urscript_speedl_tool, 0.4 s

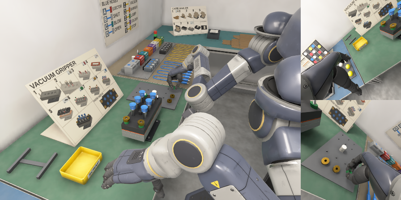R 137 553 924, 0 100 0, -94 0 34, 4, tips 15 34 124, 24 52 125, 6 55 125, -10 41 60, -21 40 55. L -30 411 248, 0 100 0, 92 0 -40, 96, tips 15 12 123, 21 -106 124, 4 -106 125, -13 -107 122, -28 -104 102. Base. Camera 1411, 0 57 82, 100 0 0

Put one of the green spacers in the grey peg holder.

speedl(in_tool([-0.020, -0.004, 0.053, 0.01, 0.00, -0.02]), a=5) # right
rq_move(255) # right
set_thumb([0.000, 0.000, 0.000]) # right
set_index([0.000, 0.000, 0.000]) # right
set_middle([0.000, 0.000, 0.000]) # right
set_ring([0.000, 0.000, 0.000]) # right
set_little([0.000, 0.000, 0.000]) # right
speedl(in_tool([0.001, 0.000, 0.000, 0.00, 0.00, 0.00]), a=5) # left
rq_move(0) # left
set_thumb([0.000, 0.000, 0.000]) # left
set_index([0.000, 0.000, 0.000]) # left
set_middle([0.000, 0.000, 0.000]) # left
set_ring([0.000, 0.000, 0.000]) # left
set_little([0.000, 0.000, 0.000]) # left
set_base([0.000, 0.000, 0.000])
